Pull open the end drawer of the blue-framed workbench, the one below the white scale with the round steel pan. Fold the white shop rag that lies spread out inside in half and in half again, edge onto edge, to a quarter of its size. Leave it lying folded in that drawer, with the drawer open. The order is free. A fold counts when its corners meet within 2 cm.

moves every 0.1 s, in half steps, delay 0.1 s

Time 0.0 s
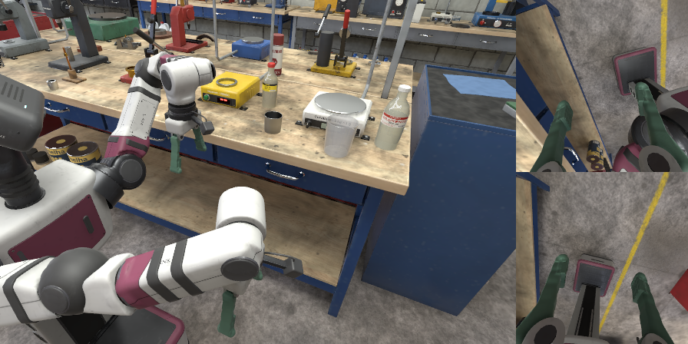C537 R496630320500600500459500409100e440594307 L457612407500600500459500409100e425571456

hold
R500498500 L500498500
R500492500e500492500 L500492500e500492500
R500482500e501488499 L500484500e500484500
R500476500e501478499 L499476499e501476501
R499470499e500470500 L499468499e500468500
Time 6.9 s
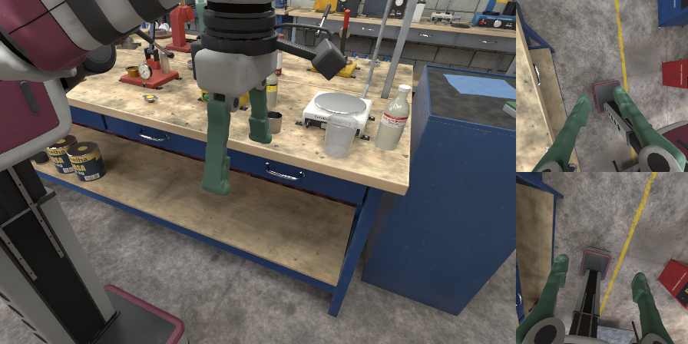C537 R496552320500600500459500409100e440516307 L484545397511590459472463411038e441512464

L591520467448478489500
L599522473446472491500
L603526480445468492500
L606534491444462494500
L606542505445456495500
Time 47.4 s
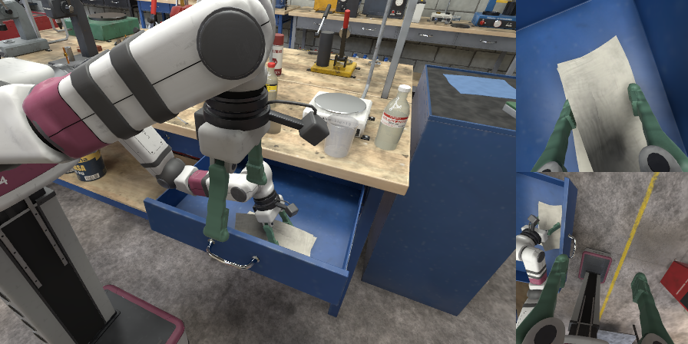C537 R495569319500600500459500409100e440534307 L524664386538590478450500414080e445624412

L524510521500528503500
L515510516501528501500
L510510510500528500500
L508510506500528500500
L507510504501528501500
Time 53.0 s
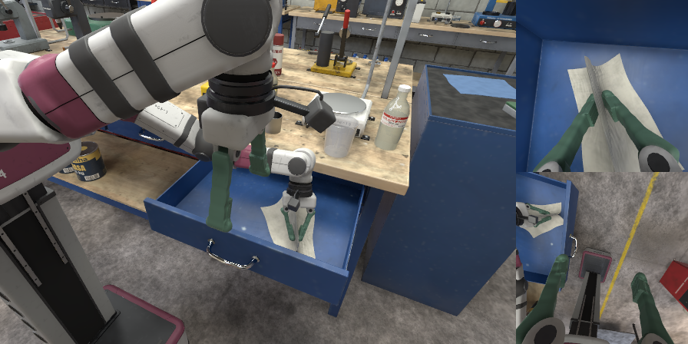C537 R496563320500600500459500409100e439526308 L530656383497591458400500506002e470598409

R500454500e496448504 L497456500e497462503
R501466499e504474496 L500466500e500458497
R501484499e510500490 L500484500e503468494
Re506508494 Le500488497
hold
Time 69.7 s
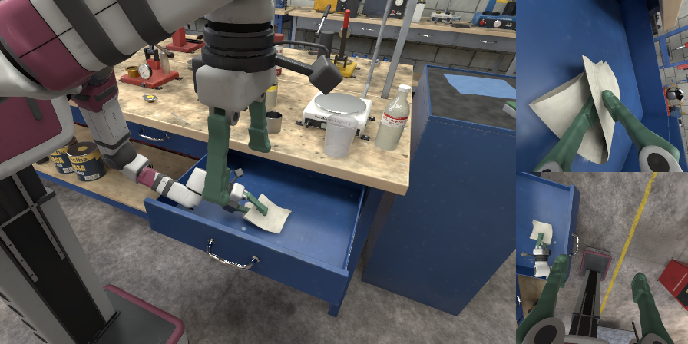C537 R495556320500600500459500409100e440520307 L509661410586551493548415478003e405618421

L500502500500498503500
hold
L500502500
hold
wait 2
L499504501
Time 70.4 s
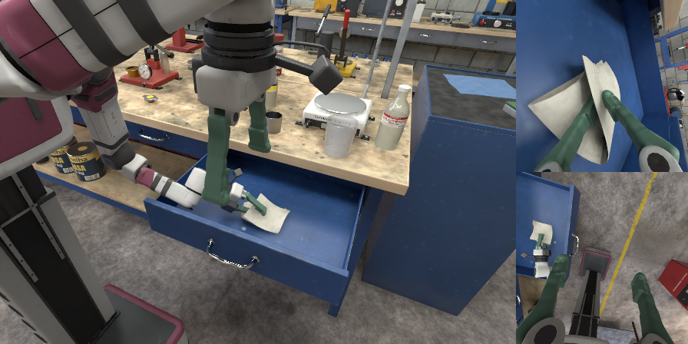C537 R495556320500600500459500409100e440520307 L509661410586551494549416478003e404618421

hold
hold
L499494501500500500500
L497488503
L490488504
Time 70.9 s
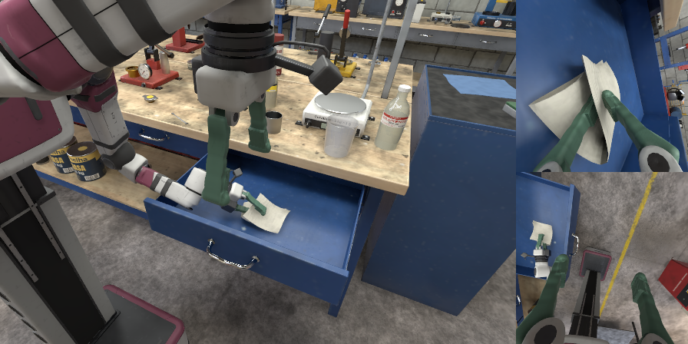C537 R496556320500600500459500409100e440520307 L508661410586551494549415478002e403618422

L482494507
L477498508
L477498508
L477500508499502499500
L477500508
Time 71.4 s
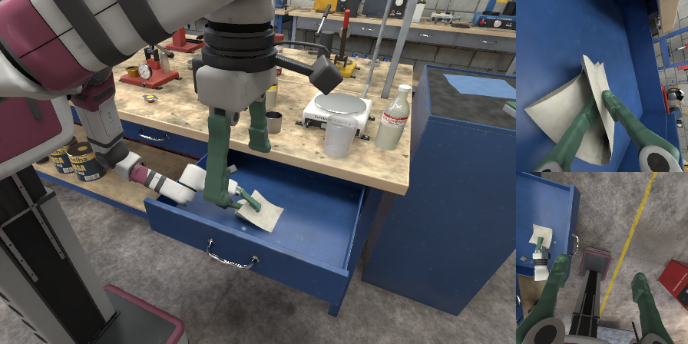C537 R496556320500600500459500409100e440520307 L504659412586551494549415478002e398617422

L486500505
hold
hold
hold
hold
hold
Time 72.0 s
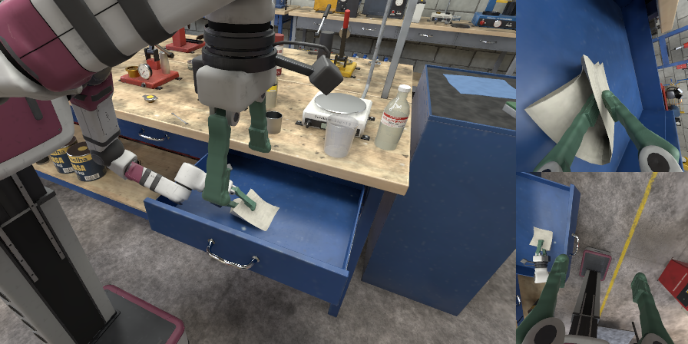C537 R496556320500600500459500409100e440520307 L501660413586551493548415478002e395616424

L500498500
hold
hold
L504494499500498500527
L507488496
L507486496
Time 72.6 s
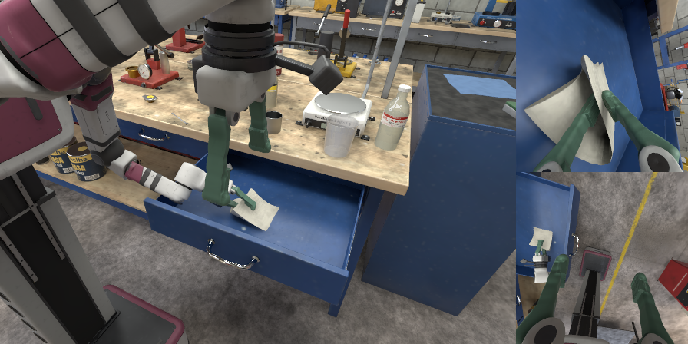C537 R496556320500600500459500409100e440520307 L501658413586551493548415478002e396616423

L503488500
L488492520500498506500
L471498542497494511500
L463500550496494513500
L461502552497494514500
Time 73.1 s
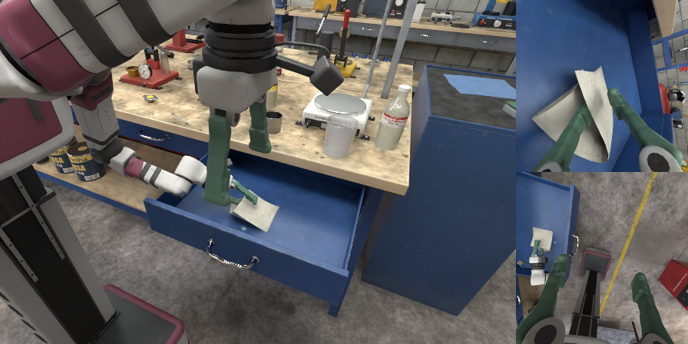C537 R496556320500600500459500409100e440520307 L499656417584554495552417480024e393615426

L463502550497492514500
L466502545497492511500
L478500527499496507500
L493500510
hold
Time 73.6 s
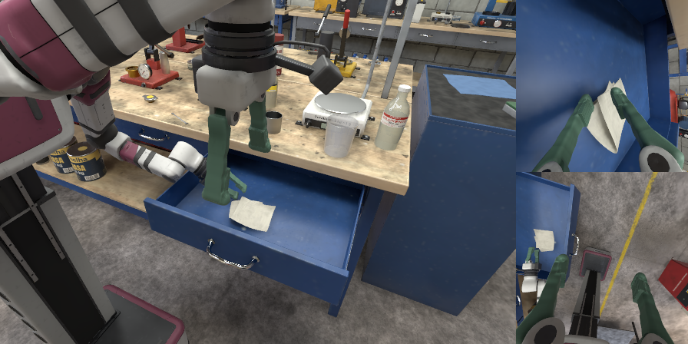C537 R495556320500600500459500409100e440520307 L490657429578563497562423486029e388610437

hold
L503486500507500513512
L504474501514502526500
L510476502517504531500
L517482500517502531500
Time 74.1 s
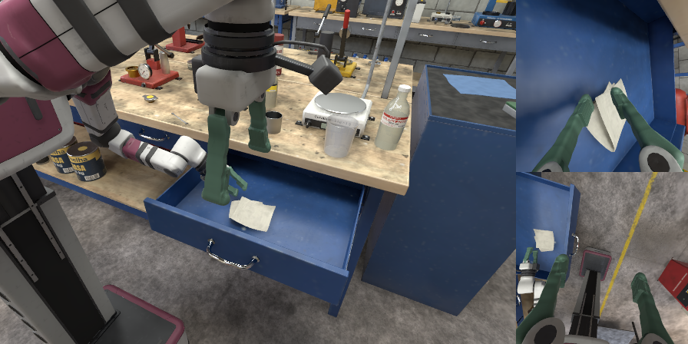C537 R495556320500600500459500409100e440520307 L490654429572570500569430482030e391610438

L527492499517502531500
L534500498517504531500
L540504498517504531500
L542504498517504531500
L542504498517502531500
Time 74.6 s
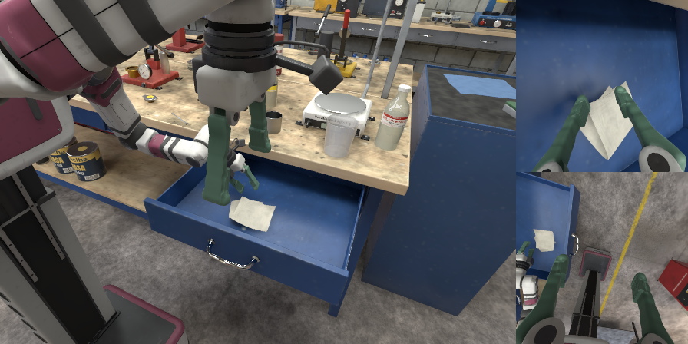C537 R496556320500600500459500409100e440520307 L499653429546588511586459469041e417612437

L538506496515502530500
L535512493508506531500
L534516492500508531500
L533520490494510531500
L528522492491510528500
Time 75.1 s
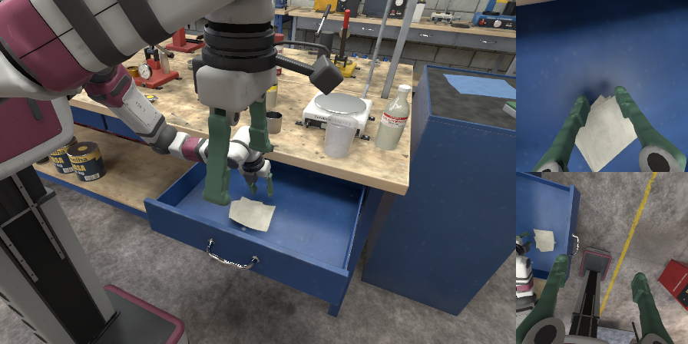C537 R496556320500600500459500409100e440520307 L508656428522596516592486463041e437609431

L517512495494506517500
L506502497
hold
hold
hold
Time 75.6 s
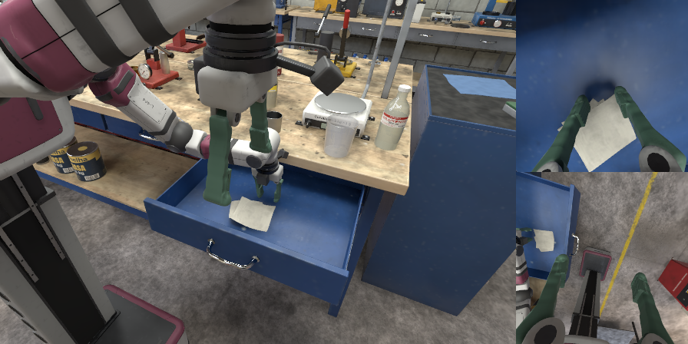C537 R496556320500600500459500409100e440520307 L513658427509599512591497459041e446606428

hold
L500506500
L499512499
L497514500
L497512500
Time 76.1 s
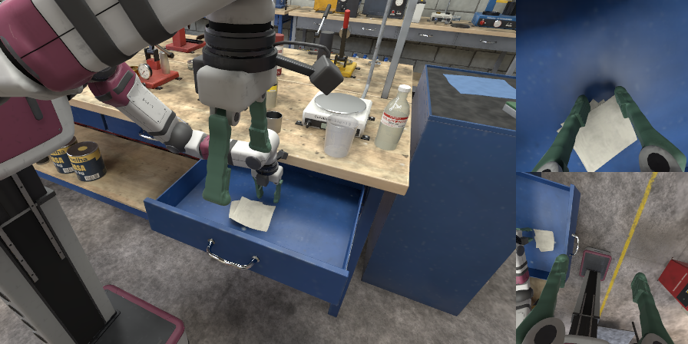C537 R496556320500600500459500409100e440520307 L512660427509599512591497459041e446606427

L499514499499500501500
L499514499
hold
hold
hold
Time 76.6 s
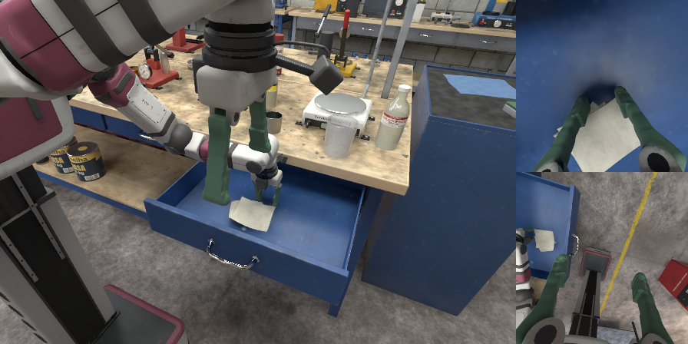C537 R496556320500600500459500409100e440520307 L512663426508599511591497459041e446606426

hold
L499500499
L497504497
L497506494500500497500
L497508497
L499508499
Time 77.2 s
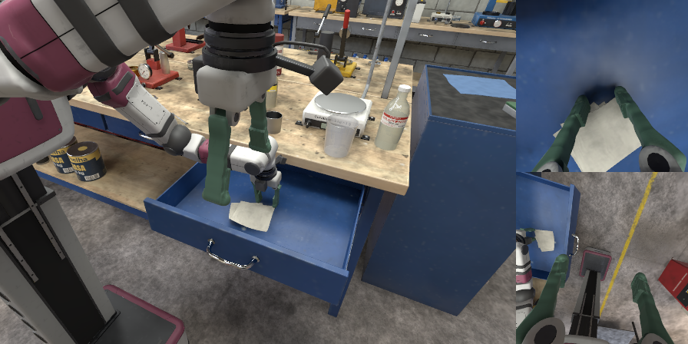C537 R496556320500600500459500409100e440520307 L512664426510599511591496459041e445607426

L500510500
hold
L500508500
hold
hold
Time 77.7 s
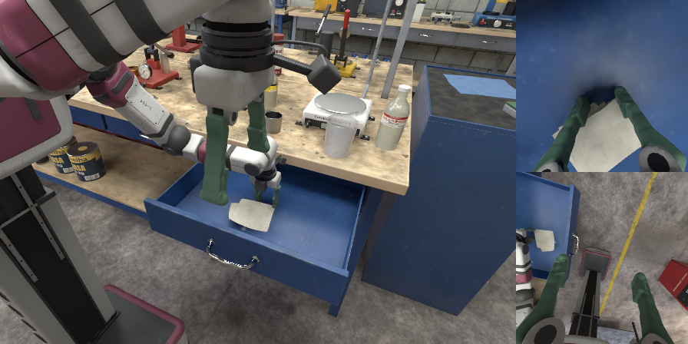C537 R495556320500600500459500409100e440520307 L512664426510599511591496459042e445607426

hold
hold
hold
hold
L499508501500500500490
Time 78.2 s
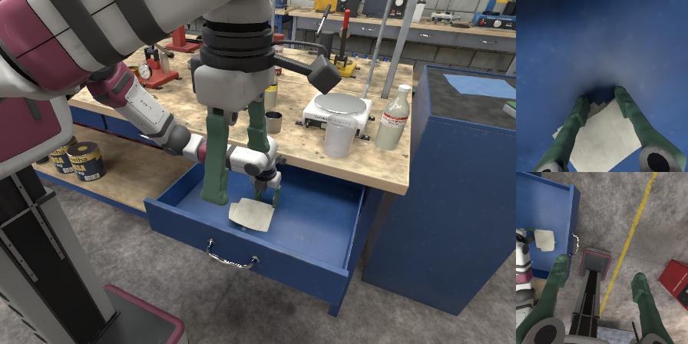C537 R495556320500600500459500409100e440520307 L512664426510599511591496459041e445607426

L500506500499506501490
L500508500500510503490
L500508500500512500500
L500506500500514500490
L500506500500514500490
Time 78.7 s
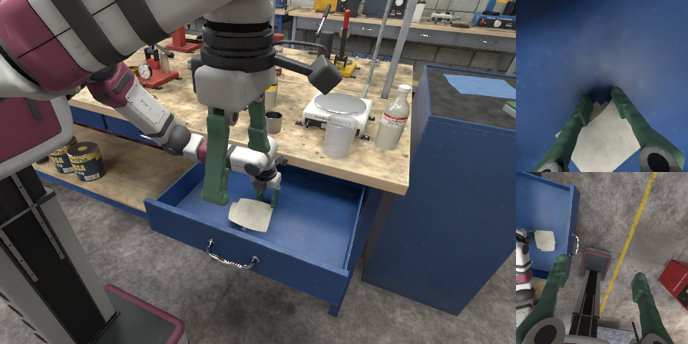C537 R495556320500600500459500409100e440520307 L512664425510599510587496451027e445607426

L500506500500514500500
hold
hold
hold
hold
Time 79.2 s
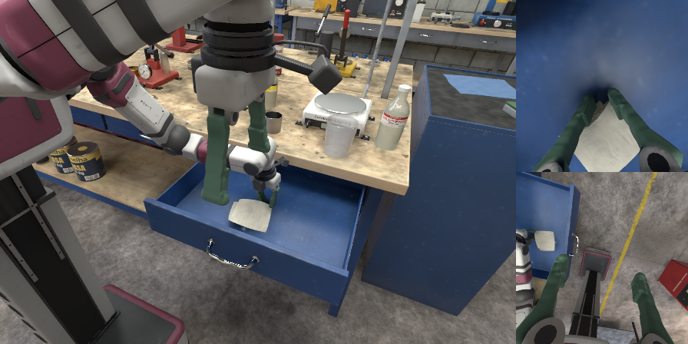C537 R495556320500600500459500409100e440520307 L512664425511599510584496446022e445607426

hold
hold
L500506500500510503490
L500506500500526503490
L500506500500536503490
L501506501501538501500
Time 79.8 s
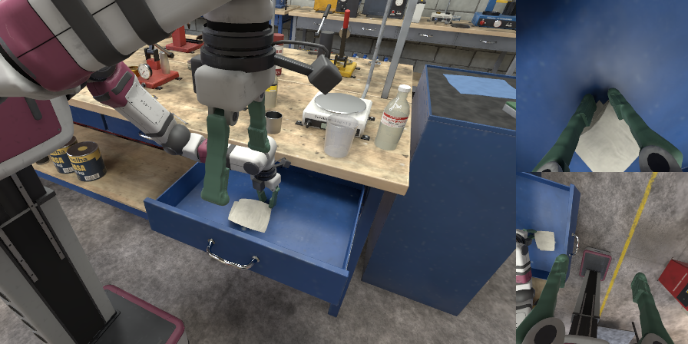C537 R495556320500600500459500409100e440520307 L512664425511599508576497436021e445607427

L501508501500536500491
L500506500500534500497
L499506501500526500500
L499506501500512503497
hold
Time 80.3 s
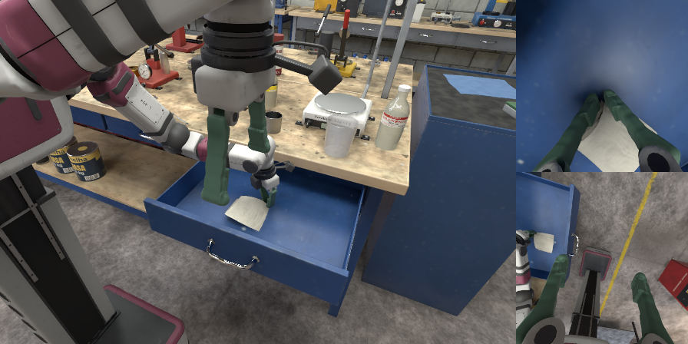C537 R495556320500600500459500409100e440520307 L513665425514599505555496417007e444607428

L499506501500500500500
L499504501500500500506
hold
hold
hold
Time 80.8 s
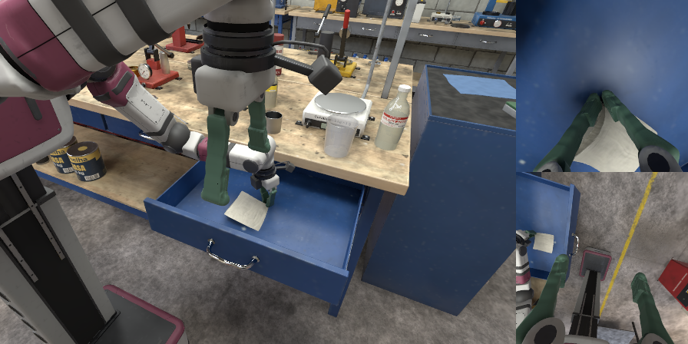C537 R495556320500600500459500409100e440520307 L513665425513599505555497417007e444607428

hold
hold
hold
hold
L500494500
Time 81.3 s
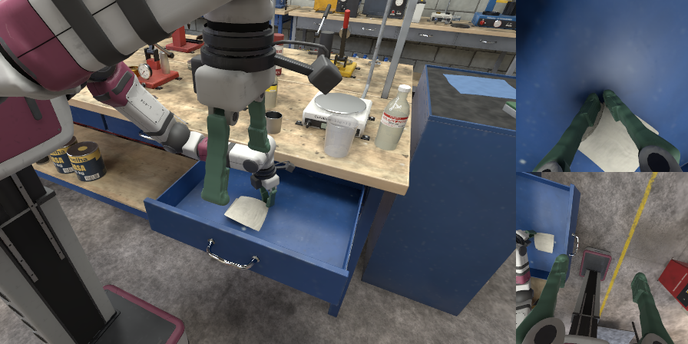C537 R495556320500600500459500409100e440520307 L513665425513599505555497417007e444607428

L500486500
L500478500
L499474501
L499476501
L499482499
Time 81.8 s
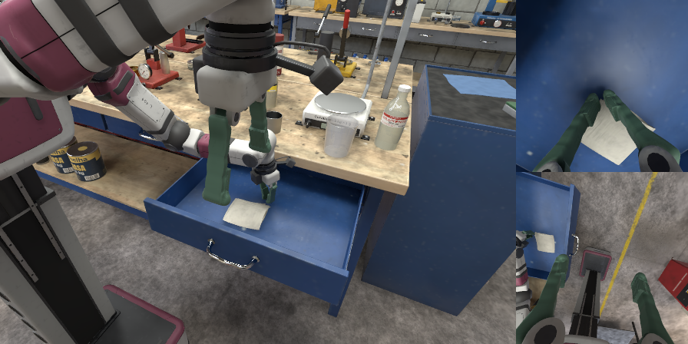C537 R496556320500600500459500409100e440520307 L512660425513599505555497417007e444606430

L501490499
hold
hold
hold
L499504499501488499507
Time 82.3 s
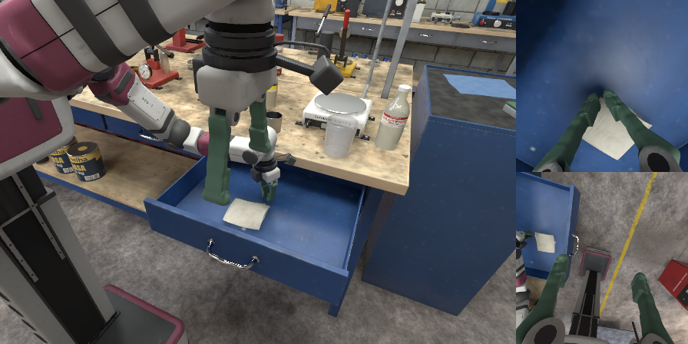C537 R496556320500600500459500409100e440520307 L513658425513599505555497417007e444606431

L499508496500476497500
L500510494499472499500
L499512496500472500500
L500512497500474500500
L499510499500478500500
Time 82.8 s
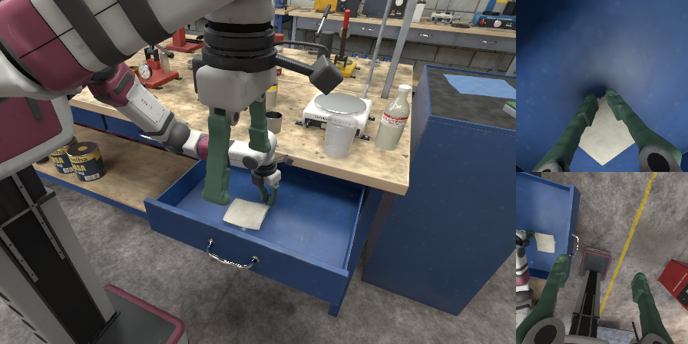C537 R496556320500600500459500409100e440520307 L512661424512599508572496431014e444607428

L499504499500488500500
hold
L500500500
hold
L500502500
L500506500
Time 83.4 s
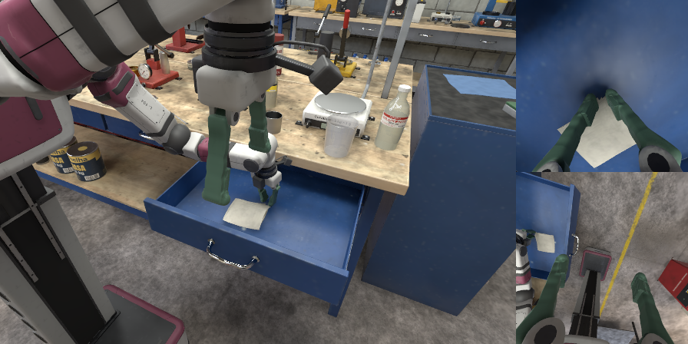C537 R496556320500600500459500409100e440520307 L512662424511599508577496436014e445607427

L500512500
L500514500
L501512501
L501508501
L500508500
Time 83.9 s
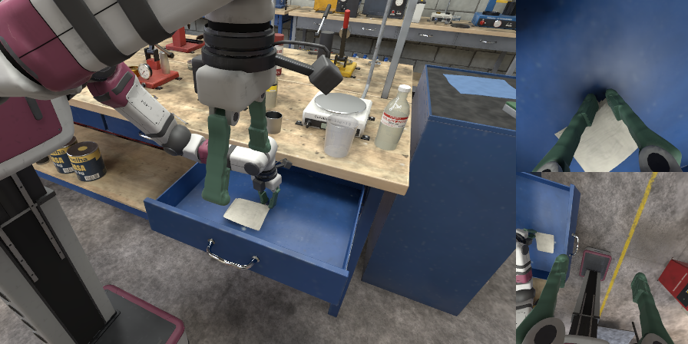C537 R495556320500600500459500409100e440520307 L513664424512599508577496436014e445607426

hold
L500506500
hold
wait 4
L499506501500500500493
hold
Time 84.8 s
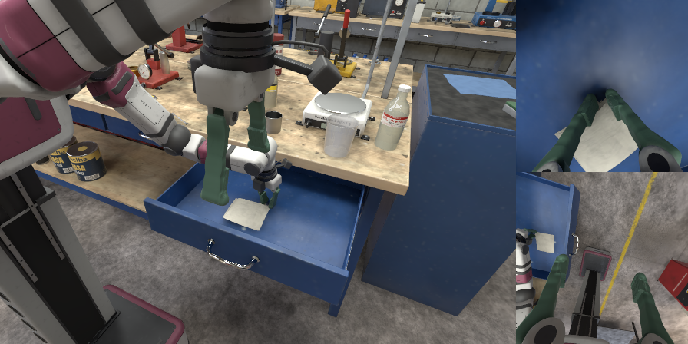C537 R495556320500600500459500409100e440520307 L513664424512599509577496436014e445607426

L500508503
L501506504
hold
L501506501500500500497
L503506503
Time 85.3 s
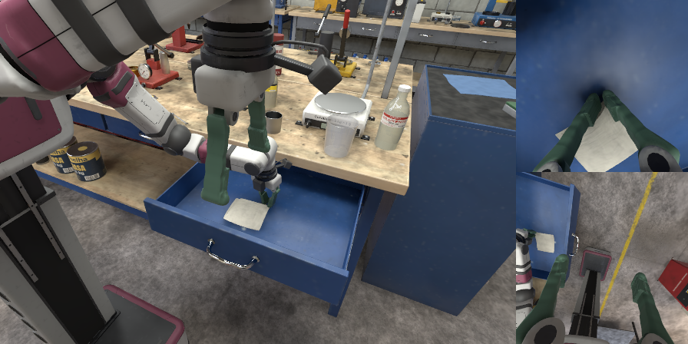C537 R495556320500600500459500409100e440520307 L513665425512599509577497436002e445607426

L501504501500500500505
hold
hold
hold
hold
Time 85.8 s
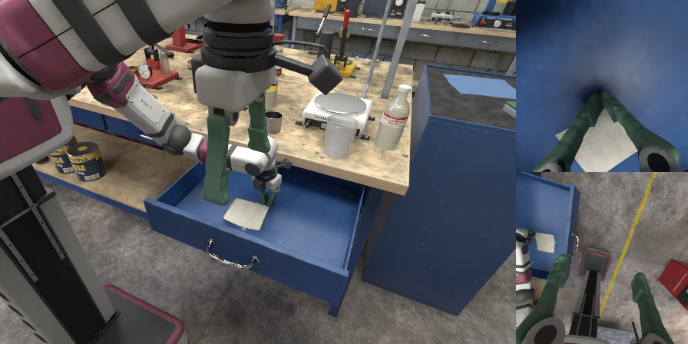C537 R495556320500600500459500409100e440520307 L513665425512599509577497436000e445607426

hold
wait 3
L500494500
L500488500
L500482503
L499476501
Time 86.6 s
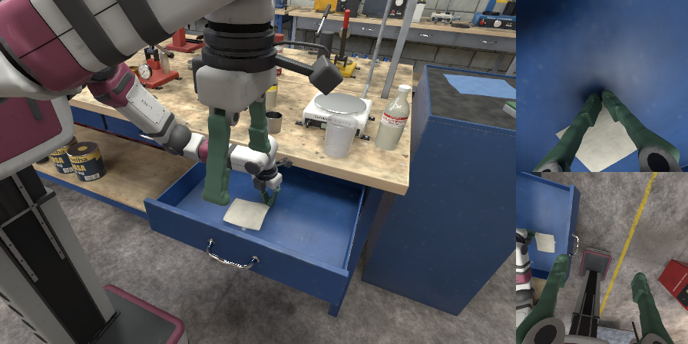C537 R496556320500600500459500409100e440520307 L513663425512599509577496436003e445607426

L499472499
L499474499
L500484500
hold
hold
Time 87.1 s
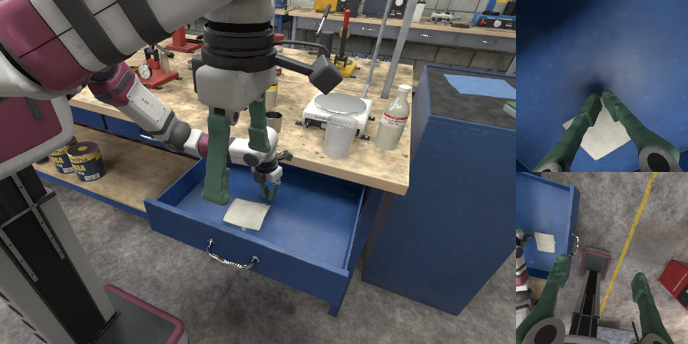C537 R495556320500600500459500409100e440520307 L513657425512599509577496436003e445606429

hold
L497468494500500500540
L494434489499500499540
L492422480494498494540
L489422472492494489540
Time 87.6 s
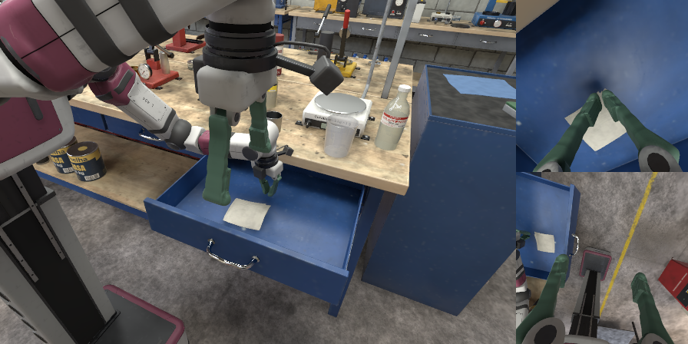C537 R496556320500600500459500409100e440520307 L513650424512599508577496436003e446605431

L486420460485492481540
L485418450479492476540
L484418446478492471540
L484424449478492474540
L489452469485494484540
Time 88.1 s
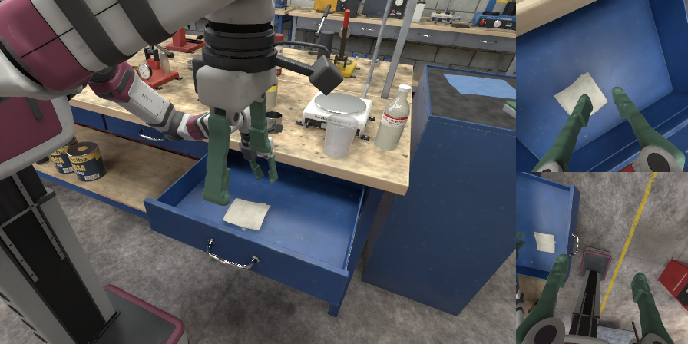C537 R496556320500600500459500409100e440520307 L509628413532595496578472444038e442603439

L496484487493498496540
L500500497497500500540
L501502499500500500535
L500500500
hold
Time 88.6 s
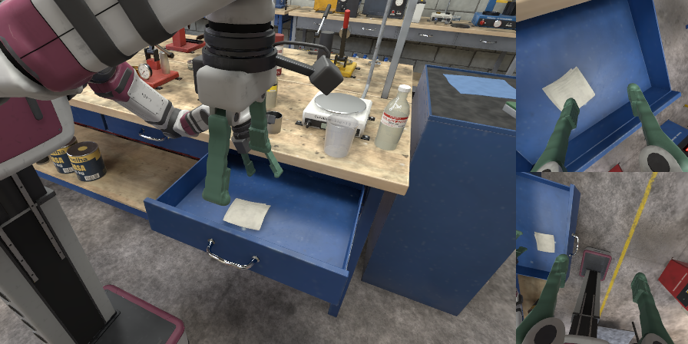C537 R496556320500600500459500409100e440520307 L508622409539592491577463448088e440602441

hold
hold
hold
hold
hold
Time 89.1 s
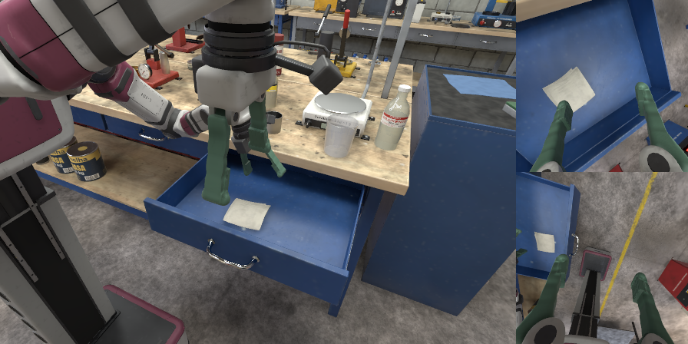C537 R496556320500600500459500409100e440520307 L508622409539592491577463448100e440602441

hold
hold
hold
hold
hold
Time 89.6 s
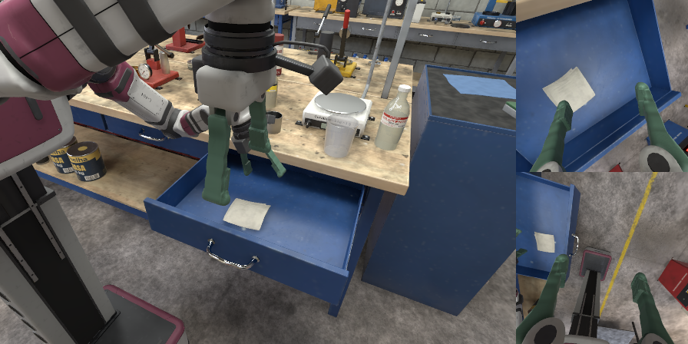C537 R496556320500600500459500409100e440520307 L508622409539592491577463448100e440602441

done
